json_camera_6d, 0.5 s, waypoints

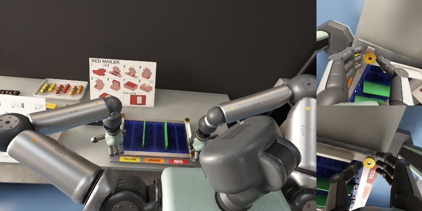R 181 238 883, -10 69 72, 31 71 -63, 33, tips 0 -26 145, 23 24 146, 0 24 147, -23 24 146. L -209 210 852, -11 69 71, -32 -70 63, 33, tips 0 26 145, 23 -24 147, 0 -25 147, -23 -24 146. Base. Camera 806, 11 -72 -68
{"right": {"position": [0.181, 0.238, 0.883], "rotation": [0.944, -0.163, 0.287, 0.315, 0.708, -0.633], "gripper": 0.033, "thumb": [0.000, -0.026, 0.145], "index": [0.023, 0.024, 0.146], "middle": [0.000, 0.024, 0.147], "ring": [-0.023, 0.024, 0.146]}, "left": {"position": [-0.209, 0.210, 0.852], "rotation": [-0.941, 0.156, -0.301, -0.320, -0.705, 0.633], "gripper": 0.033, "thumb": [0.000, 0.026, 0.145], "index": [0.023, -0.024, 0.147], "middle": [0.000, -0.025, 0.147], "ring": [-0.023, -0.024, 0.146]}, "base": [0.000, 0.000, 0.000]}

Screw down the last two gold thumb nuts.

{"right": {"position": [0.181, 0.238, 0.883], "rotation": [0.128, -0.709, 0.693, 0.987, 0.161, -0.017], "gripper": 0.032, "thumb": [0.000, -0.026, 0.145], "index": [0.023, 0.024, 0.146], "middle": [0.000, 0.024, 0.147], "ring": [-0.023, 0.024, 0.146]}, "left": {"position": [-0.210, 0.209, 0.853], "rotation": [-0.122, 0.701, -0.702, -0.987, -0.164, 0.008], "gripper": 0.033, "thumb": [0.000, 0.026, 0.145], "index": [0.023, -0.024, 0.147], "middle": [0.000, -0.025, 0.147], "ring": [-0.023, -0.024, 0.146]}, "base": [0.000, 0.000, 0.002]}
